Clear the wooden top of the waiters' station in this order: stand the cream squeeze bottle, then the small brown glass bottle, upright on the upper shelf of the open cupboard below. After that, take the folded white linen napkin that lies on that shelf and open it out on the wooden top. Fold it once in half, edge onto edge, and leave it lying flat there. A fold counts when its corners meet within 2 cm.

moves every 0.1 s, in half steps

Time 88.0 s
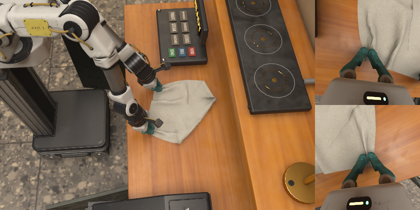C563 R496776363541591494485500401002e449661397 L503776410543590500500500400002e426691452

R497502503 L497500503
R497490503501500502500 L497490503
R497480503 L497480503
R499480502 L496480501
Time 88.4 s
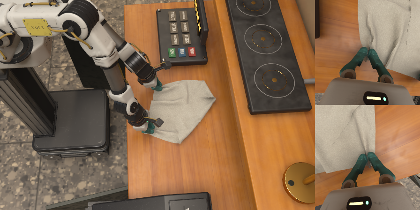C563 R496774363540591494484500401002e448659396 L504774410543590500500500400002e426688451

hold
hold
R497498503
hold
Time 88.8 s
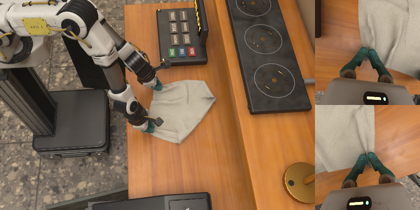C563 R496773364540591494484500401002e448658396 L503773410543590500500500400002e426687450

hold
R507470504498498494500 L500468513498502494500
R517440508498494486500 L502438522499504488500
R522424510497492484500 L503422526498506486500
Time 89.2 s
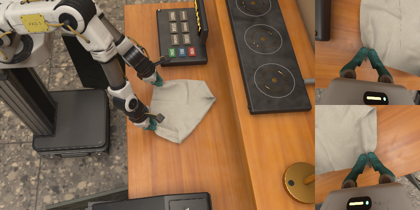C563 R498766364546589494487500401002e447654398 L504766412548588499498500400002e425677448

R523424508497492484500 L505424526498506486500
R527424507499492482500 L511422522500506485500
R533422507499492482500e483462513 L520420519499506484500
R540418507499494482500 L525418514499508482500
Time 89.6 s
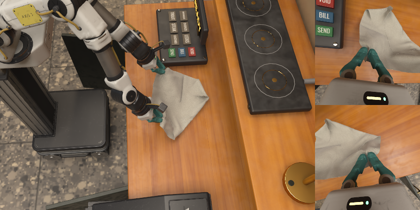C563 R505750365556583496492500400002e443645400 L507750416557582495493499400002e422662448

R542414507498494480500 L531416512496508480500
R542414507500494479500 L532414511496508480500
R543414506500492479500 L532412509496508480500
R543414506500492479500 L534412509498508480500
